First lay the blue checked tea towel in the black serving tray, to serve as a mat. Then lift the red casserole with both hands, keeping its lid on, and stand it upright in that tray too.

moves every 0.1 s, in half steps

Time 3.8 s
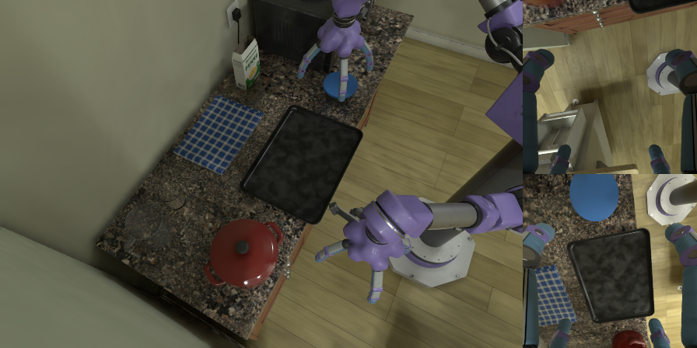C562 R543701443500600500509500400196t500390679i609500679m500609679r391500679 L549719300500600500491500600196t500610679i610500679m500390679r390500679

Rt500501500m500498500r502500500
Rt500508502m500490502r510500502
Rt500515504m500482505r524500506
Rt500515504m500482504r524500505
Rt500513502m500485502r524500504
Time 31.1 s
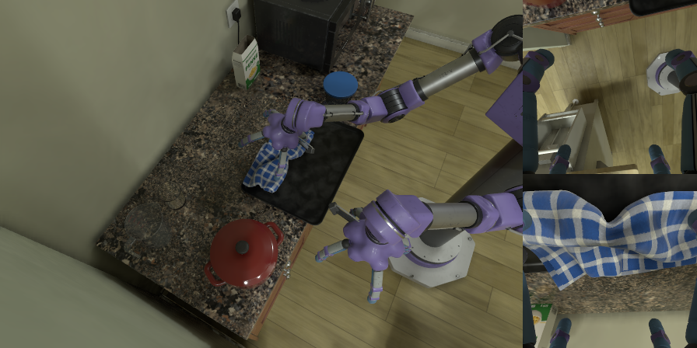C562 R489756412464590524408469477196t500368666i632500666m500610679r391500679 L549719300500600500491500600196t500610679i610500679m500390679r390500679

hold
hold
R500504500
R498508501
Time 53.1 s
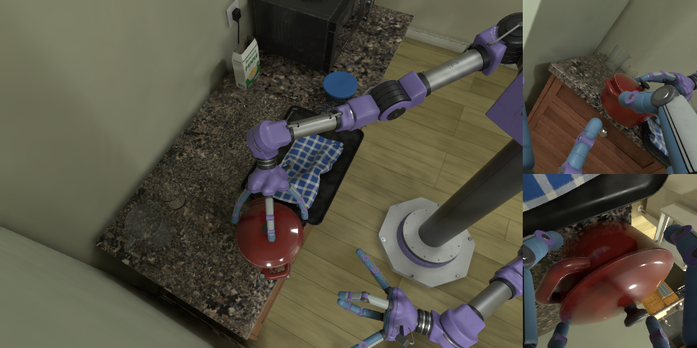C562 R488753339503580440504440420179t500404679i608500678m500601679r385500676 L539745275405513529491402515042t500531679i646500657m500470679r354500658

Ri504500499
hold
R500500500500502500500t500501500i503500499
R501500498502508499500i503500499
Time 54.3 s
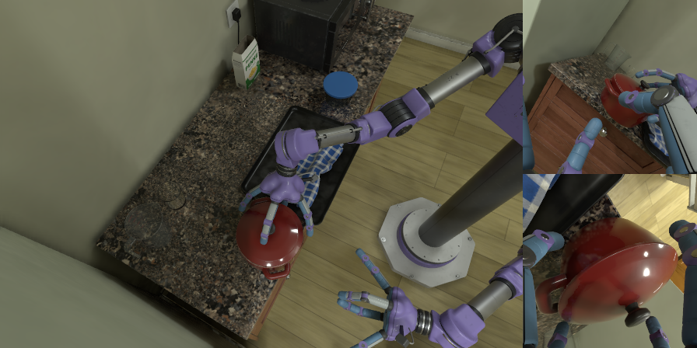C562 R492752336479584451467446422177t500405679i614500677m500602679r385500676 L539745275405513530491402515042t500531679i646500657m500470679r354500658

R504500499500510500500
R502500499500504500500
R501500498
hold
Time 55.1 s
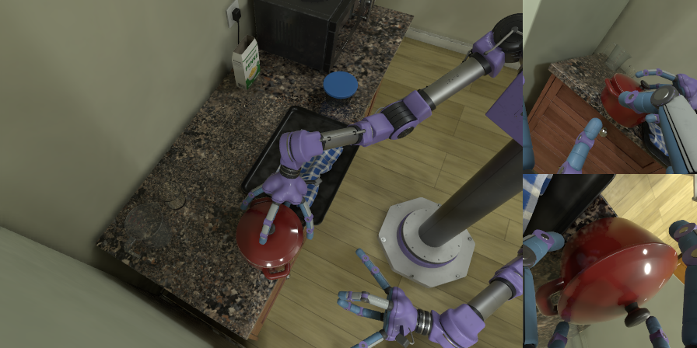C562 R493752336477584452463446424174t500406679i611500678m500600679r388500677 L539745275405513529491402515042t500531679i646500657m500470679r354500658

Rt500504500i485500501m500488500r516500502
Ri500501500m500488500r500500501
Rt500502500i501500501m500488500
Rt500502500m500488500
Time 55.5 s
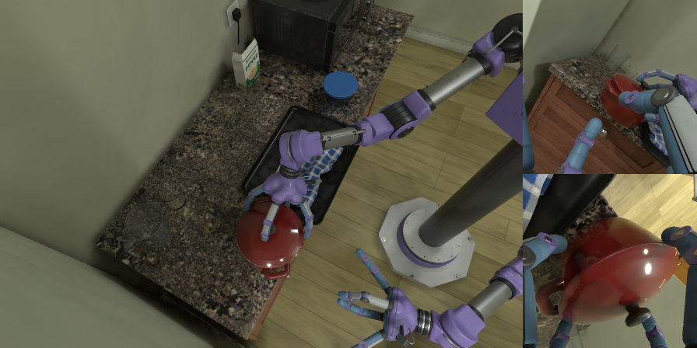C562 R493752336477584452463446424155t500410679i604500678m500585679r395500678 L539745275405513529491402515042t500531679i646500657m500470679r354500658

Rt500504500m500501500
Rt500505500
Rt500505500r501500500
Rt500504500
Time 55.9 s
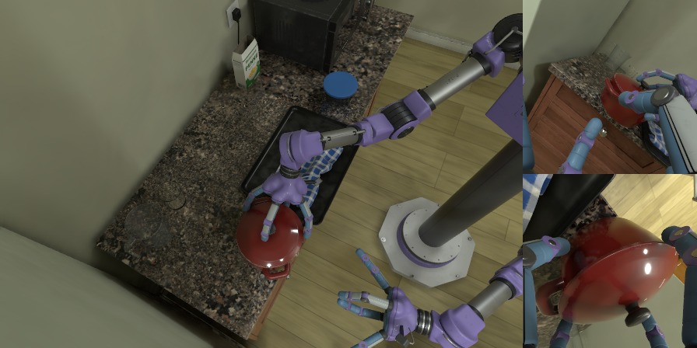C562 R493752336477585452463447424151t500415679i604499679m500586679r394500679 L539745275405513529491402515042t500531679i646500657m500470679r354500658

Rt500503500
hold
Rt500502500
Rt500496500m500499500r502500500
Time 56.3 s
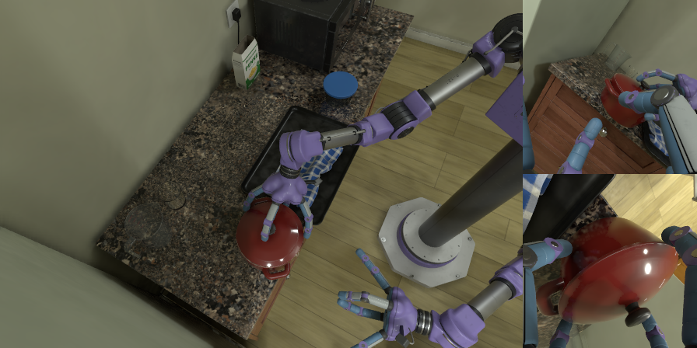C562 R493752336477584452463446424148t500418679i604499679m500586679r394500678 L539745275405513529491402515042t500531679i646500657m500470679r354500658

Rt500494501i493501502m500493501r508500503
Rt500500501i483501503m500484500r518500504
Rt500511501i473500504m500474499r528500505
Rt500514501i471501505m500473499r530501505
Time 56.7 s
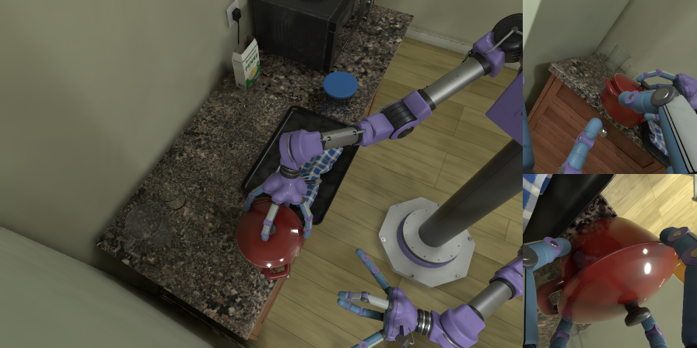C562 R493752336477584452463446424145t500418680i602498679m500582679r397499679 L539745275405513529491402515042t500531679i646500657m500470679r354500658

Rt500510500i472502504
Rt500505500
hold
hold
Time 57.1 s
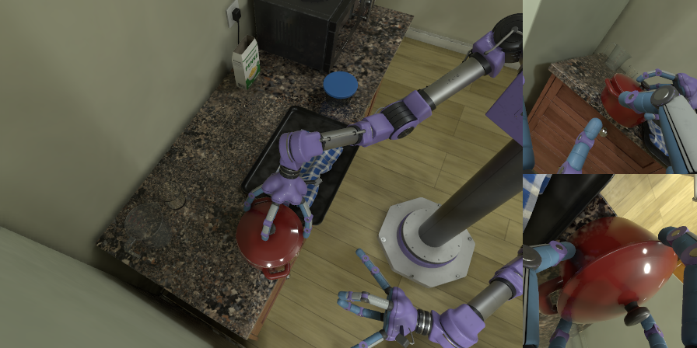C562 R493752336477585452463447424139t500423680i601497679m499581679r397498679 L539745275405513529491402515042t500531679i646500657m500470679r354500658

hold
hold
hold
R499502504498498501500
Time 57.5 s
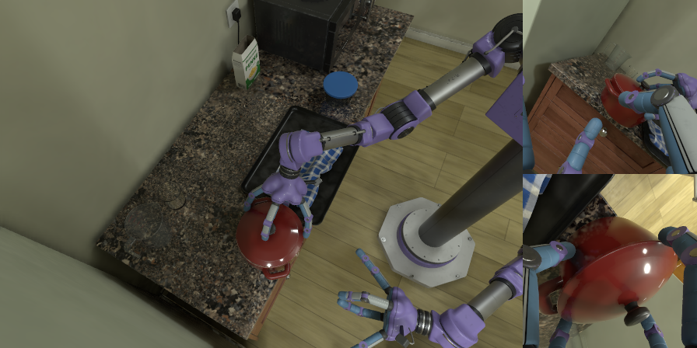C562 R493752336477585452463447424139t500423680i601497679m499581679r397498679 L539745275405513529491402515042t500531679i646500657m500470679r354500658

R497502505498494501500
R496502507498488501500
R494502508498484501500
R492504508498480501500r529505505
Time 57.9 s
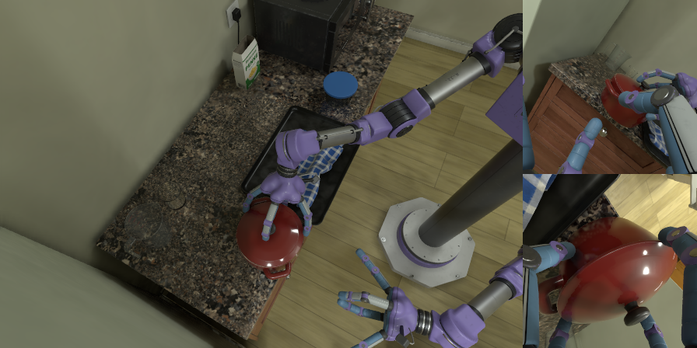C562 R492752336480585451468447421139t500423680i601498680m499581679r397497679 L539745275405513529491402515042t500531679i646500657m500470679r354500658

R488504510498476501500
R486504510498472501500
R486504510496472501500m501475499
R488504508496474501500i472503504r527507504
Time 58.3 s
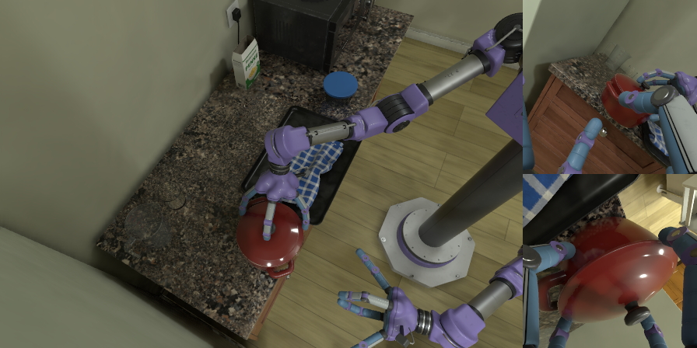C562 R490752337488585449481447417139t500423680i601498679m499581679r398496680 L539745275405513529491402515042t500531679i646500657m500470679r354500658

R490504507496476501500
R491504505498478499500r527508504
R493504504496482499500
Rr527509504
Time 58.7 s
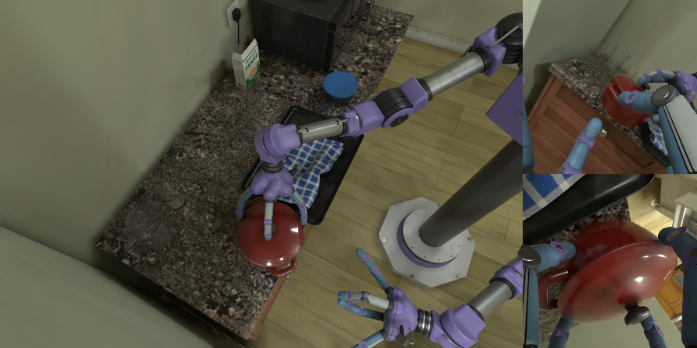C562 R489752338495585448492447415139t500423680i601497680m500581679r398496680 L539745275405513529491402515042t500531679i646500657m500470679r354500658

hold
hold
R499504504498492501500
R495504505498488501500r528507504
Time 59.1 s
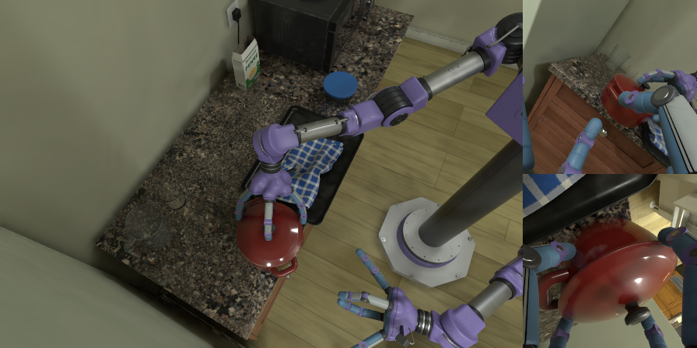C562 R488752338496585448494448415139t500424680i600498680m499582680r398498679 L539745275405513529491402515042t500531679i646500657m500470679r354500658

R495504505496486501500m501474498
R497504505496488501500i473504504
Rr528508504
hold
